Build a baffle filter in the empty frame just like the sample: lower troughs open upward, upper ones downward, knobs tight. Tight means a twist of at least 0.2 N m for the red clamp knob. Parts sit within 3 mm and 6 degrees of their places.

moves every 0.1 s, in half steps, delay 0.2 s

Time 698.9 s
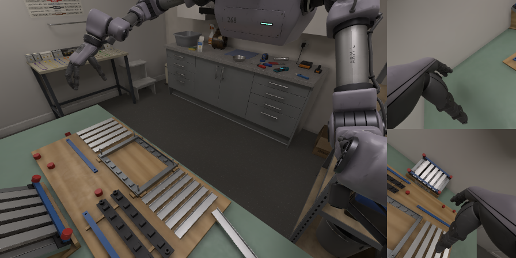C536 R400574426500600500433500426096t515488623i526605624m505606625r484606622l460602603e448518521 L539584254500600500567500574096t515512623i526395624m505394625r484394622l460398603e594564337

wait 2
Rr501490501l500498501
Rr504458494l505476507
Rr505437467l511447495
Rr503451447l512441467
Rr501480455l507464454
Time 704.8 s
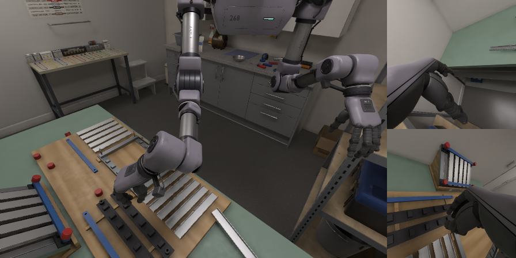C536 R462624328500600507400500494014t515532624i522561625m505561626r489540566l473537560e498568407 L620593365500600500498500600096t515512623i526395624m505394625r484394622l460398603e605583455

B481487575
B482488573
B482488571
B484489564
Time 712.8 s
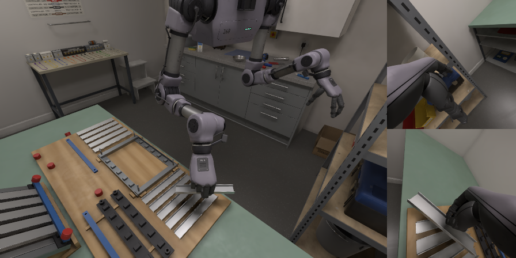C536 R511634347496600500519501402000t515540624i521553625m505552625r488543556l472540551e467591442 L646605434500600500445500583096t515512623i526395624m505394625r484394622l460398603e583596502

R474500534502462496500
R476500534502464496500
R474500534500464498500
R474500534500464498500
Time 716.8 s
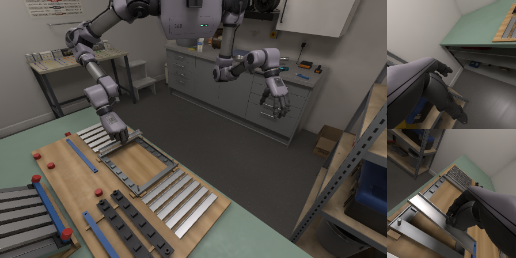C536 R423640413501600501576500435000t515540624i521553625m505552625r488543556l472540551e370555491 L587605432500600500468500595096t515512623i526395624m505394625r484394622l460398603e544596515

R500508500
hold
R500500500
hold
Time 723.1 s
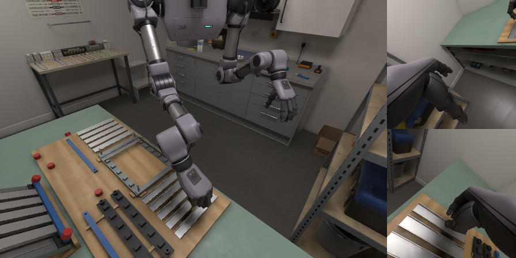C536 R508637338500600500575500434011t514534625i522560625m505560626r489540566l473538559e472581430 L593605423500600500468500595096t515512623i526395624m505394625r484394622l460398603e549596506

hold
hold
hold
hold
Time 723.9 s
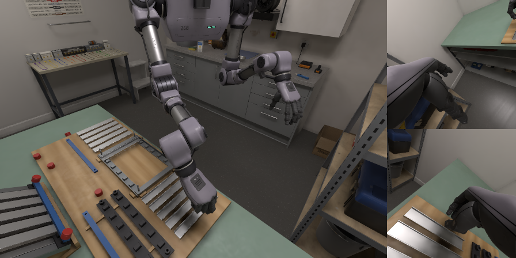C536 R510638335500600500575500434011t514534625i522560625m505560626r489540566l473538559e473581427 L594605420500600500468500595096t515512623i526395624m505394625r484394622l460398603e551596503

R498528500
R500516500
hold
hold
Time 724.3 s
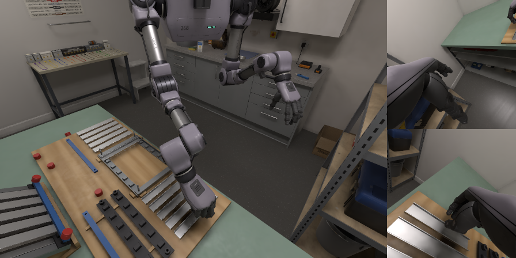C536 R510644335500600501575500434011t514534625i522560625m505560626r489540566l473538559e473580426 L594605420500600500468500595096t515512623i526395624m505394625r484394622l460398603e551596503

hold
R498514498
R498528498498498500500
R498528500
R500520500
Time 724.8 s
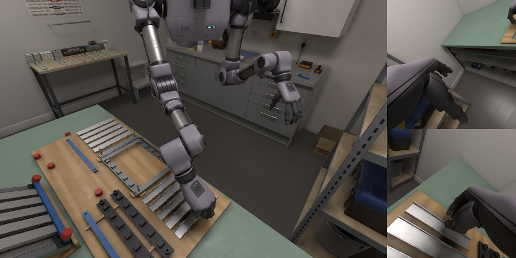C536 R510646335500600500575500434011t514534625i522560625m505560626r489540566l473538559e473580425 L594605420500600500468500595096t515512623i526395624m505394625r484394622l460398603e551596503

R500516500
R500514500
R498510500
hold
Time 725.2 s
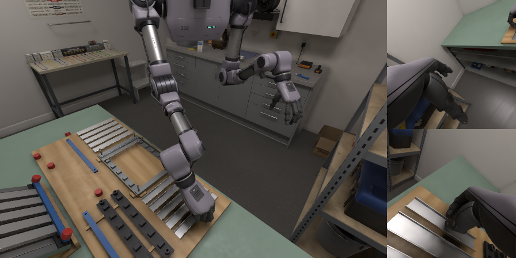C536 R510651335500600500576500435011t514534625i522560625m505560626r489540566l473538559e473579424 L594605420500600500468500595096t515512623i526395624m505394625r484394622l460398603e551596503

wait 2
Rt500501499
Rt500503499i500499500m500497499
Rt500506500i500496500m500494500
Rt500504500i500496500
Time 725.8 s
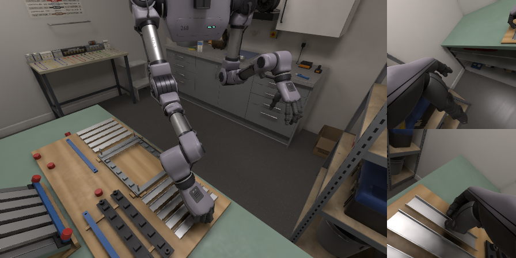C536 R509652335500600500576500435010t515535624i522560625m505559626r489540566l473538559e473579424 L594605420500600500468500595096t515512623i526395624m505394625r484394622l460398603e551596503

Rt500504500i500495500m500495500
Rt500505500i500495500m500496499
Ri500495500m500499499
R500498500t501502499i500499499m500497499
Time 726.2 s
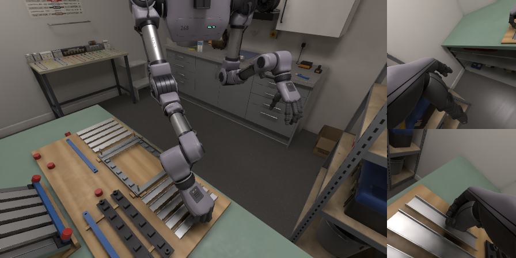C536 R509652335500600500576500435000t515539624i521555625m505554626r489540566l473538559e473579424 L594605420500600500468500595096t515512623i526395624m505394625r484394622l460398603e551596503

R500484502t501506497i500498498m500495498r500500498l500500498
R500462500t501508496i500497498r500500497
R500438500t501509497i500496499m500495498r500500497l500500497
R494424504m500496498r500500497
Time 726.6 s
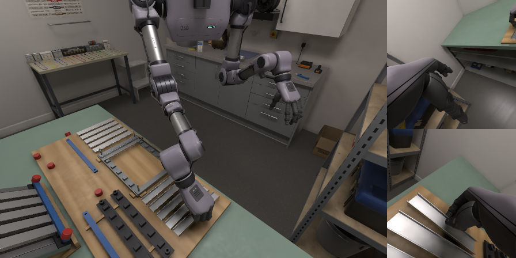C536 R509649335500600500576500435000t515540624i521554625m505552625r489540565l473538558e473580425 L594605420500600500468500595096t515512623i526395624m505394625r484394622l460398603e551596503

R470438526r500500497l500500498
R444462550r500500497l500500498
R427484567
R423496571502500500500r500501497l500501498
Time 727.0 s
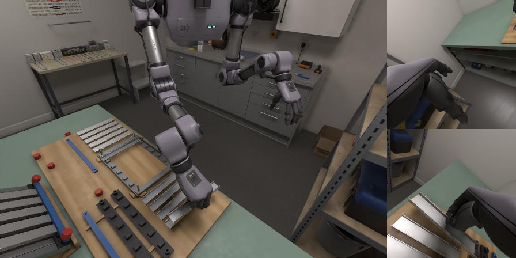C536 R505635339500600499576499435000t515540624i521554625m505551625r489540561l473538555e471584430 L595605420500600500468500595096t515512623i526395624m505394625r484394622l460398603e551596503

R423500569
R423502569r500501498l500501498
R423502571
R423502571502500500500t500508497i500495498m500497499r500501499l500501498
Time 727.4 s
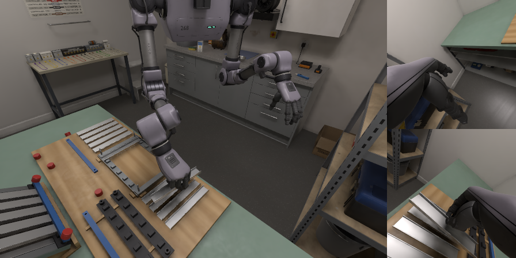C536 R486634356500600499576499435000t515540624i521554625m505551625r488541557l473539553e454593449 L594605420500600500468500595096t515512623i526395624m505394625r484394622l460398603e551596503

R425502569
R423500569
R423500569
R421502571
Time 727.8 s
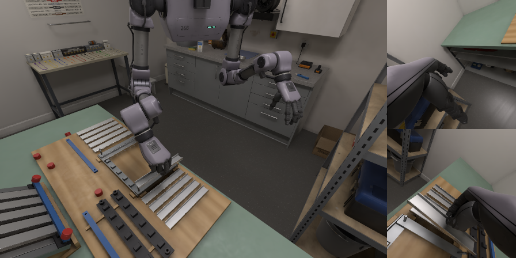C536 R470634371500600499576500434000t515540624i521553625m505552626r488542556l472540551e433594463 L594605420500600500468500595096t515512623i526395624m505394625r484394622l460398603e551596503

R421502571
R423500569
R425500567
R425500569
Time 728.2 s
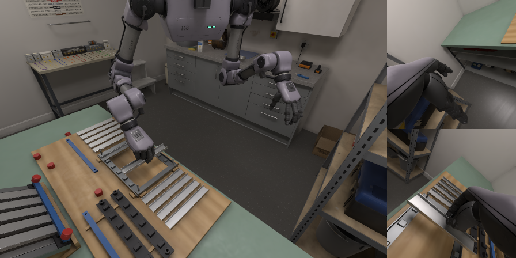C536 R455634385500600500576500435000t515540624i521553625m505552626r488542556l472540551e412587474 L594605420500600500468500595096t515512623i526395624m505394625r484394622l460398603e552596503

R423500571502502500500
R427504567
R440520554
R458536540
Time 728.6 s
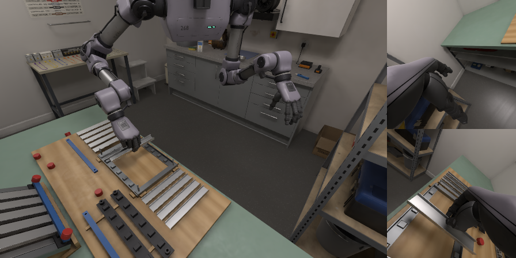C536 R436634401499600500575501434000t515540624i521553625m505552626r488542556l472540551e378555480 L594605420500600500468500595096t515512623i526395624m505394625r484394622l460398603e552596503

R480544520
R494540506
R500526500500498500500
hold
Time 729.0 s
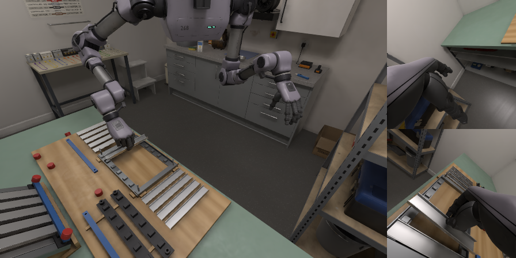C536 R430642407500600501575500434000t515540624i521553625m505552626r488542556l472540551e377552483 L594605420500600500468500595096t515512623i526395624m505394625r484394622l460398603e551596503

R500502500500500500500
hold
hold
hold
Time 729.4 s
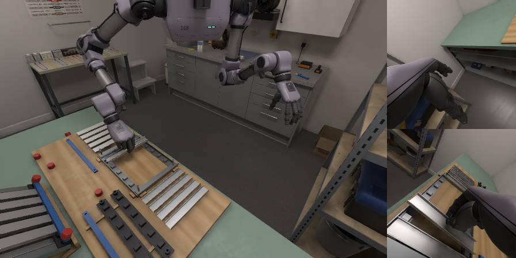C536 R431644407500600500575500434000t515540624i521553625m505552626r488542556l472540551e379556485 L594605420500600500468500595096t515512623i526395624m505394625r484394622l460398603e551596503

R498512498496492504500
R496522496492486506500
R498522498492490504500
R500516500
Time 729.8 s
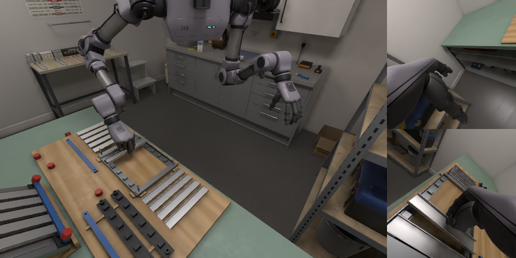C536 R430647406498600497579500438000t515540624i521553625m505552626r488542556l472540551e381559486 L595605420500600500468500595096t515512623i526395624m505394625r484394622l460398603e551596503

R500516500500498500500
R500514500
hold
R500502500
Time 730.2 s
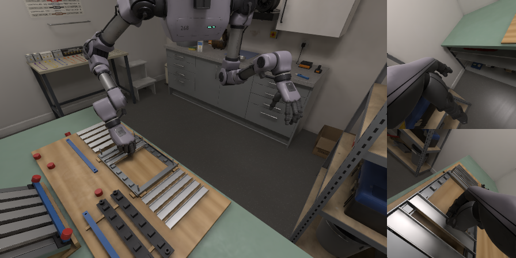C536 R430650406498600496580499440000t515540624i521553625m505552626r488542556l472540551e384562487 L595605420500600500468500595096t515512623i526395624m505394625r484394622l460398603e551596503

hold
R500500500
Rt501507498i500498499
Rt500502500i500499500m500499500
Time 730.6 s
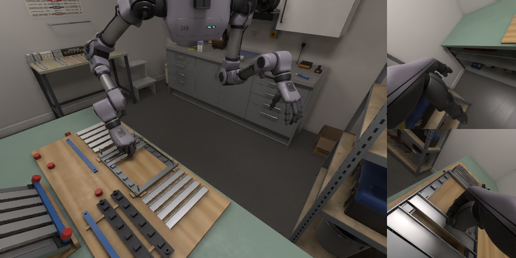C536 R430651406498600496580500440000t515540624i521553625m505552626r488542556l472540551e384563487 L594605420500600500468500595096t515512623i526395624m505394625r484394622l460398603e551596503

Rt500499500i500501500m500501500
hold
Rt500499500i500501500m500501500
Rt500499500i500501500m500501500
Rt500497500i500503500m500503500
Rt500496500i500504500m500504500
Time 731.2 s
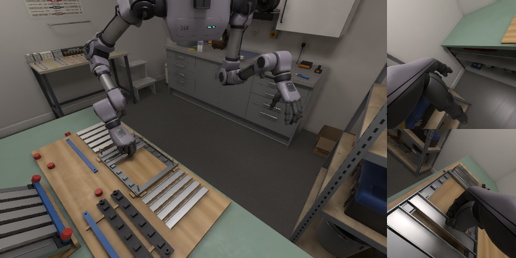C536 R430650406498600496580500440001t514538624i521555625m505553626r488542556l472540551e384562487 L594605420500600500468500595096t515512623i526395624m505394625r484394622l460398603e551596503

Rt500497500m500506500r500499504l500499503
Ri500502500r500499505l500499504
R500498500m500502499r500499505l500499505
R500480500r500499505l500499505
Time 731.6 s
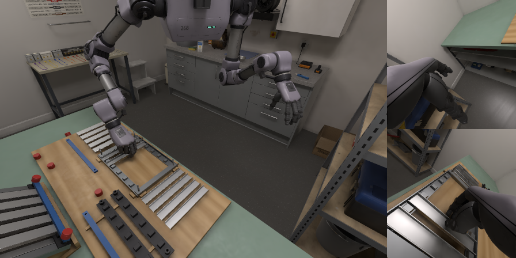C536 R430650406498600496580500440010t514534624i521559625m505559626r488541560l473539553e384562487 L594605420500600500468500595096t515512623i526395624m505394625r484394622l460398603e551596503

R500460498r500499504l500499504
R508442490r500499503l500499503
R524436478
R548458456500502500500r500500501
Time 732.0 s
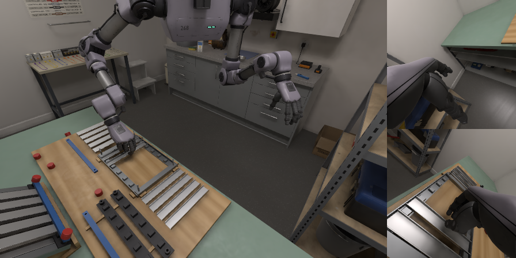C536 R431643406497600496580500440010t514534624i522559625m505560625r489540565l473538559e379555484 L594605420500600500468500595096t515512623i526395624m505394625r484394622l460398603e551596503

R570484437500504500500t501500500
R585498429502504498500
R583500427
R579498425
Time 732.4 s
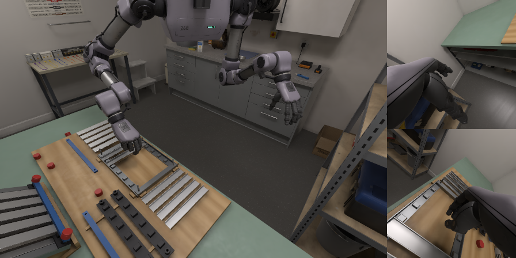C536 R442637396498600496579500438010t515534624i522559625m505560625r489540566l473537559e385565482 L594605420500600500468500595096t515512623i526395624m505394625r484394622l460398603e551596503

R579500429502502500500
R581500429
R581500429502502498500
R581498427
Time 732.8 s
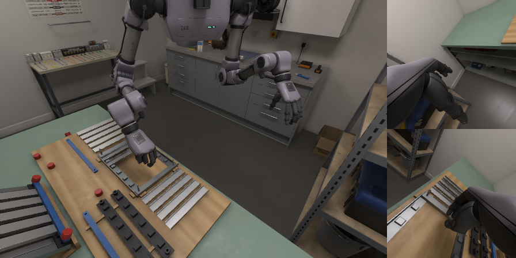C536 R460637380498600498578500437010t515534624i522559625m505560625r489540566l473537559e415588473 L595605420500600500468500595096t515512623i526395624m505394625r484394622l460398603e551596503

R581498427500504500500
R581500427500504500500
R581500427
R581498427500502500500
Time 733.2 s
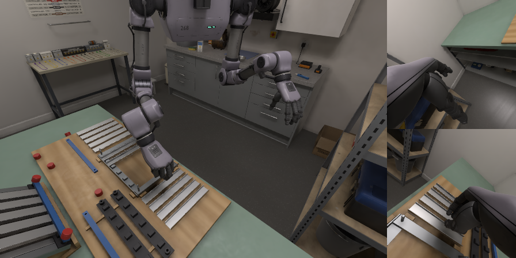C536 R477637364499600499577500436010t515534624i522559625m505560625r489540566l473537559e440595459 L594605420500600500468500595096t515512623i526395624m505394625r484394622l460398603e551596503

R577500429500502500500
R572506435500502500500
R562514446500504500500
R538530468
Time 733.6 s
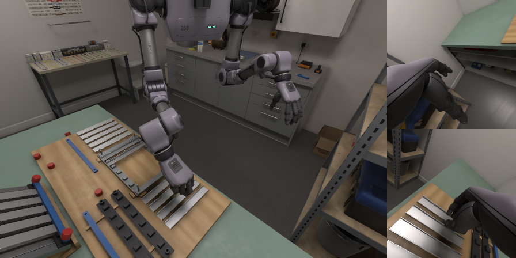C536 R495637348500600501576500435010t515534624i522559625m505560625r489540566l473537559e460591443 L595605420500600500468500595096t515512623i526395624m505394625r484394622l460398603e551596503

R512538488
R498530500
hold
R498504500
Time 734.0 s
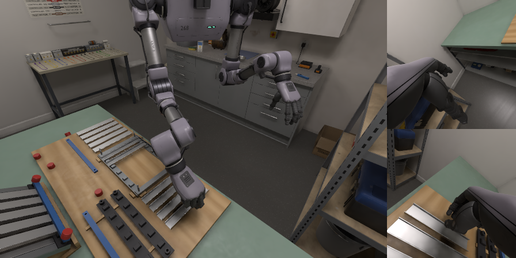C536 R502643342500600501575501434010t515534624i522559625m505560625r489540566l473537559e468587434 L594605420500600500468500595096t515512623i526395624m505394625r484394622l460398603e551596503

hold
hold
hold
R498514500500498498500
R498526498498498498500
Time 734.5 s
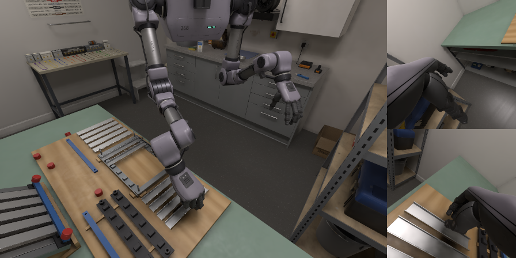C536 R502644342500600500575500434010t515534624i522559625m505560625r489540566l473537559e467587435 L594605420500600500468500595096t515512623i526395624m505394625r484394622l460398603e551596503

R496528498
R498522500
R500518500
R500514500
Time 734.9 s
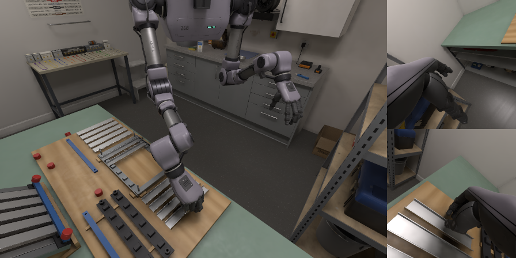C536 R501649342501600500576499435010t515534624i522559625m505560625r489540566l473537559e467586434 L594605420500600500468500595096t515512623i526395624m505394625r484394622l460398603e551596503

R500508500
R500502500
hold
hold
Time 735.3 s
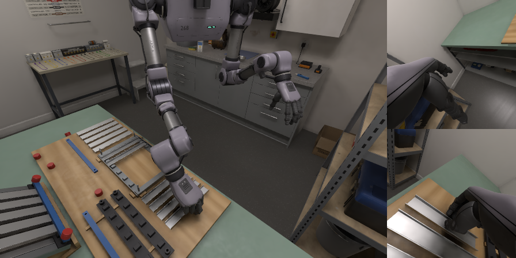C536 R501652342501600500576499435010t515534624i522559625m505560625r489540566l473537559e467586433 L594605420500600500468500595096t515512623i526395624m505394625r484394622l460398603e551596503

Rt500503500i500497500m500497500
Rt500505500i500496500m500496500
Ri500495500m500496500
Rt500505500i500495500m500495500
Rt500504500i500495500m500495500
Rt500502500i500499500m500500499
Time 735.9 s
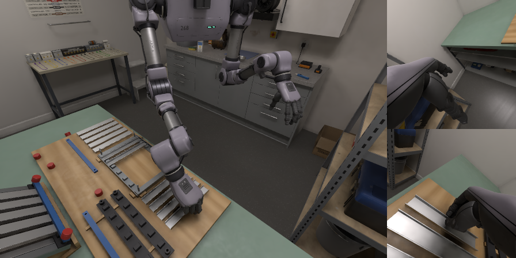C536 R501652342501600500576499435002t515538624i521555625m505556625r489540566l473537559e467586433 L594605420500600500468500595096t515512623i526395624m505394625r484394622l460398603e551596503

Rt500505498i500498499m500499499r500500499l500500499
Rt501509496i500496498m500498498r500500497l500500497
hold
Ri500494498m500496499r500500497l500500497
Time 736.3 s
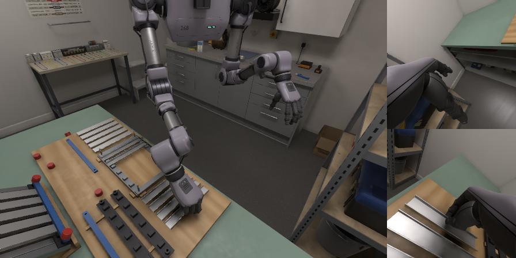C536 R501652342501600500576499435000t515541624i521554626m505554625r489540565l473538558e467586433 L594605420500600500468500595096t515512623i526395624m505394625r484394622l460398603e551596503

R500490500t501508498r500500497
R500472500l500500498
R500450500r500500497l500500498
R498428500
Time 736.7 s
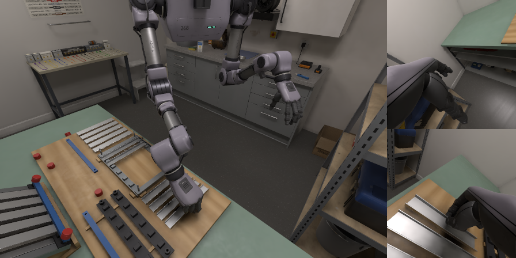C536 R501650342501600499576499435000t515540624i521553625m505553625r489540561l473538555e466586434 L594605420500600500468500595096t515512623i526395624m505394625r484394622l460398603e551596503

R482430514r500501497l500501498
R456452540
R432476563
R425492569r500501499l500501499
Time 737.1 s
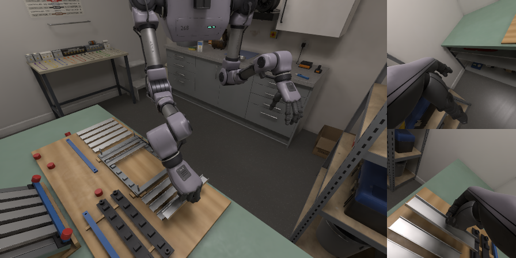C536 R497635346501600499576499434000t515540624i521553625m505553625r488541557l473538553e463590440 L595605420500600500468500595096t515512623i526395624m505394625r484394622l460398603e551596503

R423498569502500500500
R423502571
R425502571r500501499l500501499
R425502571
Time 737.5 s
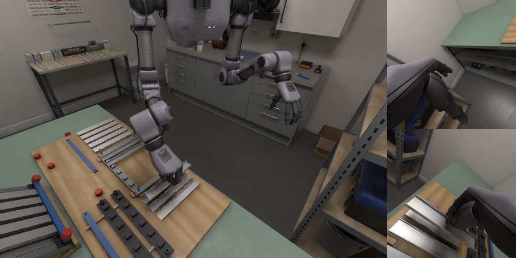C536 R480634361500600499575499434000t515540624i521553625m505553625r488542557l472539552e446594454 L594605420500600500468500595096t515512623i526395624m505394625r484394622l460398603e551596503

R423500569
R421500569
R421502571502500500500
R423502571
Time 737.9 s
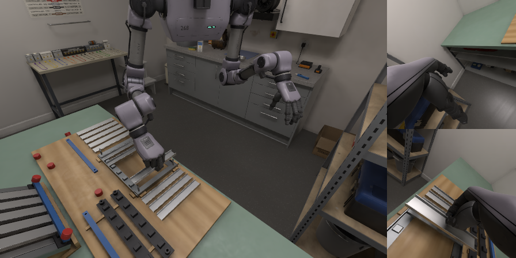C536 R466634375500600499575499434000t515540624i521553625m505553625r488543556l472540551e429593465 L594605420500600500468500595096t515512623i526395624m505394625r484394622l460398603e552596503

R425500569
R423500569
R432510561
R450528546
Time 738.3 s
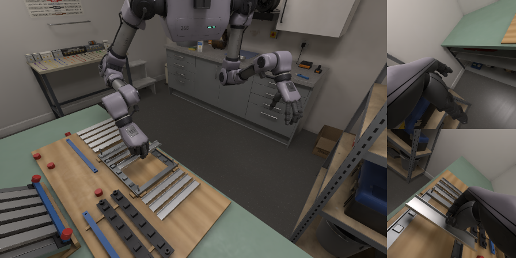C536 R448634390500600500575500434000t515540624i521553625m505553625r488543556l472540551e401580478 L594605420500600500468500595096t515512623i526395624m505394625r484394622l460398603e552596503

R470542530
R486546514
R498534502
R502516500
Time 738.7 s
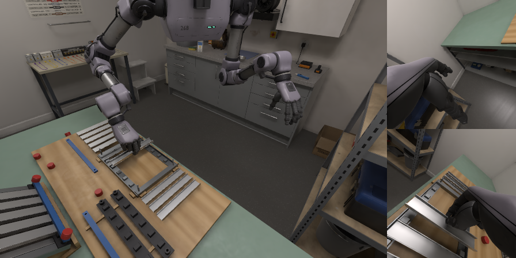C536 R439641399500600500575500434000t515540624i521553625m505553625r488543556l472540551e386566483 L594605420500600500468500595096t515512623i526395624m505394625r484394622l460398603e551596503

R500506500
hold
hold
hold
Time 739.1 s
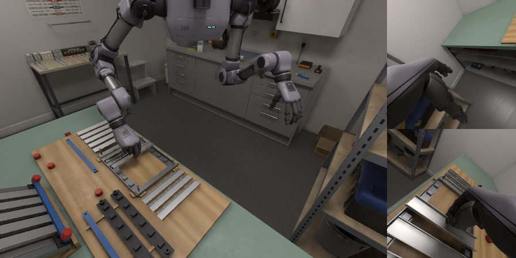C536 R439644399500600500575500434000t515540624i521553625m505553625r488543556l472540551e390569484 L594605420500600500468500595096t515512623i526395624m505394625r484394622l460398603e551596503

R498510500498500504500
R496520500498498506500
R500520500498498504500
R498516498
R500514500
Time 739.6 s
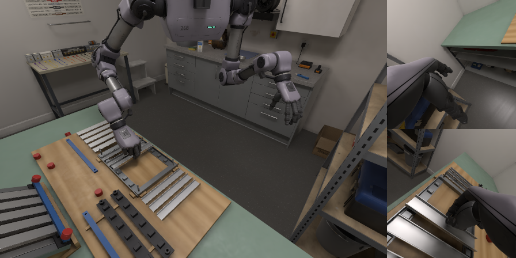C536 R438647399498600499576501435000t515540624i521553625m505553625r488543556l472540551e392571485 L595605420500600500468500595096t515512623i526395624m505394625r484394622l460398603e551596503

R500512500
R500508500
hold
hold
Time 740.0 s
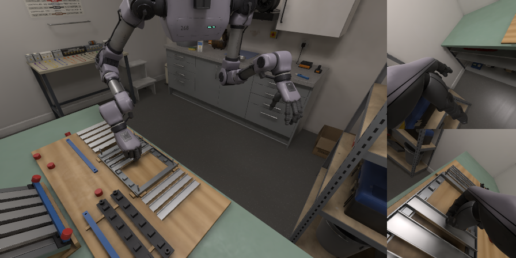C536 R438650399498600499576501435000t515541624i521553626m505553625r488543556l472540551e395574486 L594605420500600500468500595096t515512623i526395624m505394625r484394622l460398603e551596503

hold
Rt501504499i500497499m500498499
Rt500501500i500499500m500499500
Rt500499500i500501500m500501500
Rm500501500
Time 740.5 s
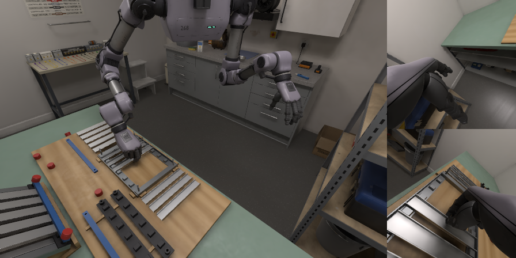C536 R438650399497600499576501435000t515540625i521553626m505553625r488543556l472540551e395574486 L594605420500600500468500595096t515512623i526395624m505394625r484394622l460398603e551596503

Rt500499500i500501500m500501500
Ri500501500m500502500
Rt500496500i500505500m500505500
Rr500498505l500499504
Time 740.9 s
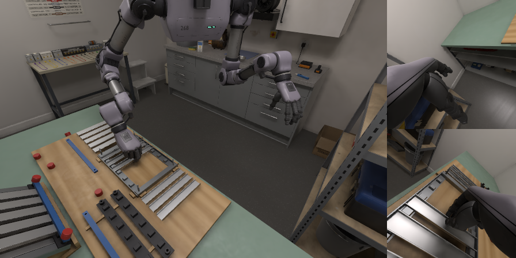C536 R438650399497600499576501435002t515539625i521555626m505555626r488543556l472540551e395574486 L594605420500600500468500595096t515512623i526395624m505394625r484394622l460398603e551596503

Rr500497506
Rt500498500r500498507l500499505
Rr500499505l500499504
Rr500500504l500499504
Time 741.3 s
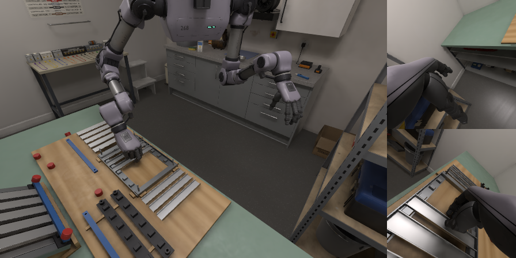C536 R438650399497600499576501435010t515535625i522560626m505559626r489540562l473539555e395574486 L594605420500600500468500595096t515512623i526395624m505394625r484394622l460398603e551596503

R500490500
R500470500
R506450494
R518438484
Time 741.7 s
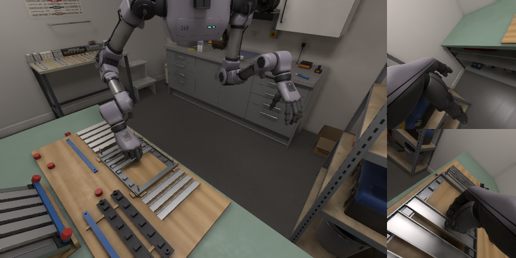C536 R438647399497600499576501435010t515534625i522560626m505560626r489540566l473538559e393572485 L595605420500600500468500595096t515512623i526395624m505394625r484394622l460398603e551596503

R538448466
R562474444
R579494429502502498500
R583500427
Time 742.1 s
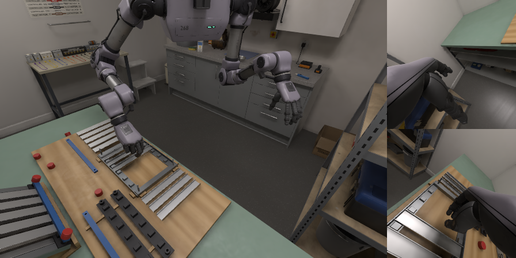C536 R444637394497600499576501435011t515534625i522560626m505559626r489540566l473538559e392571482 L594605420500600500468500595096t515512623i526395624m505394625r484394622l460398603e551596503

R581498425500500498500
R581498427
R585500425
R585500427500500500500
